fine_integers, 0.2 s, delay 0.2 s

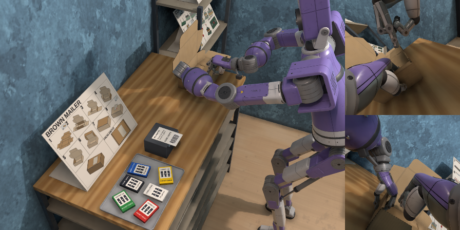R 531 -63 947, 56 -3 -83, 83 -5 56, 0, tips 21 44 80, 17 47 124, 6 44 74, -10 40 66. L 589 -27 850, 0 -8 -100, 5 100 -8, 3, tips 16 -44 122, 23 -61 124, 4 -62 123, -12 -62 121. Base. Camera 67 1389 2067, 30 -66 -68, -91 -41 0
53136,-6342,94721,19285,18246,5638,0,2077,4417,8016,1735,4692,12423,650,4388,7393,-1007,4005,6622,58928,-2673,84993,-865,-31367,1268,264,1615,-4379,12230,2282,-6113,12424,387,-6173,12342,-1218,-6193,12096,0,0,0

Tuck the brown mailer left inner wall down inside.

53711,-3793,92436,18908,17836,6169,0,2096,4370,8074,1712,4787,12488,652,4387,7383,-1005,4006,6612,58912,-2816,83954,-816,-31331,1147,0,2078,-7831,10057,2032,-4137,11597,421,-5304,11971,-1193,-5752,11967,-3,-4,0
